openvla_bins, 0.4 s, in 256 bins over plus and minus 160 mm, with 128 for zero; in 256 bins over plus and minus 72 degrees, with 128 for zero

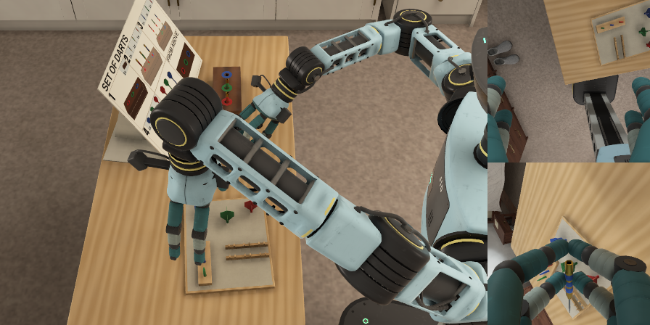R 2 -60 1388, -62 71 33, 57 12 81, 0, tips 19 -7 130, 19 6 130, -19 10 132, -19 -10 132. L -66 81 875, 1 63 78, 23 -76 61, 112, tips 19 66 131, 19 -66 131, -19 -66 131, -19 66 131. Base. Camera 1194, -1 -63 -78

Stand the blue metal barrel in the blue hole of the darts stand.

116 59 180 146 104 149 0 128 128 128 128 128 128 128 128 128 128 128 128 128 128 128 128 128 128 255 128 128 128 128 128 128 128 128 128 128 128 128 128 128 128
